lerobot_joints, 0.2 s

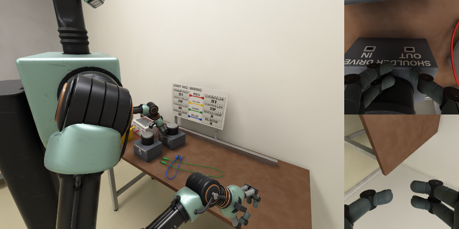R joints -22 17 130 -4 -57 4, 466 -312 237, 78 -14 -60, 62 24 75, 23, tips 0 -20 129, 12 19 131, -12 20 131. L joints 2 38 85 33 -65 -78, 510 492 117, 39 10 -91, -23 97 1, 23, tips 0 21 146, 12 -21 147, -12 -17 146. Torso joints 885. Base. Camera 58 -528 717, 42 82 -38, 89 -45 2
{"right_j1.pos": -22.4, "right_j2.pos": 16.6, "right_j3.pos": 129.7, "right_j4.pos": -4.0, "right_j5.pos": -56.9, "right_j6.pos": 4.4, "right_grip.pos": 18, "right_thumb_x.pos": 0.0, "right_thumb_y.pos": -20.2, "right_thumb_z.pos": 129.4, "right_index_x.pos": 11.5, "right_index_y.pos": 19.4, "right_index_z.pos": 130.9, "right_middle_x.pos": -11.5, "right_middle_y.pos": 19.5, "right_middle_z.pos": 130.9, "left_j1.pos": 2.1, "left_j2.pos": 37.8, "left_j3.pos": 85.1, "left_j4.pos": 32.7, "left_j5.pos": -65.0, "left_j6.pos": -78.4, "left_grip.pos": 18, "left_thumb_x.pos": 0.0, "left_thumb_y.pos": 20.6, "left_thumb_z.pos": 145.7, "left_index_x.pos": 11.5, "left_index_y.pos": -20.6, "left_index_z.pos": 147.4, "left_middle_x.pos": -11.5, "left_middle_y.pos": -17.4, "left_middle_z.pos": 146.0, "t1.pos": 885.3, "forward.pos": 0.0, "left.pos": 0.0, "turn_left.pos": 0.0}

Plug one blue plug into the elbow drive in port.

{"right_j1.pos": -21.9, "right_j2.pos": 16.1, "right_j3.pos": 129.4, "right_j4.pos": -4.0, "right_j5.pos": -57.1, "right_j6.pos": 3.9, "right_grip.pos": 18, "right_thumb_x.pos": 0.0, "right_thumb_y.pos": -20.2, "right_thumb_z.pos": 129.4, "right_index_x.pos": 11.5, "right_index_y.pos": 19.3, "right_index_z.pos": 131.0, "right_middle_x.pos": -11.5, "right_middle_y.pos": 20.0, "right_middle_z.pos": 131.1, "left_j1.pos": 4.0, "left_j2.pos": 36.4, "left_j3.pos": 83.1, "left_j4.pos": 31.6, "left_j5.pos": -63.9, "left_j6.pos": -79.0, "left_grip.pos": 27, "left_thumb_x.pos": 0.0, "left_thumb_y.pos": 22.7, "left_thumb_z.pos": 146.4, "left_index_x.pos": 11.5, "left_index_y.pos": -19.2, "left_index_z.pos": 147.3, "left_middle_x.pos": -11.5, "left_middle_y.pos": -39.4, "left_middle_z.pos": 151.0, "t1.pos": 885.0, "forward.pos": 0.0, "left.pos": 0.0, "turn_left.pos": 0.0}
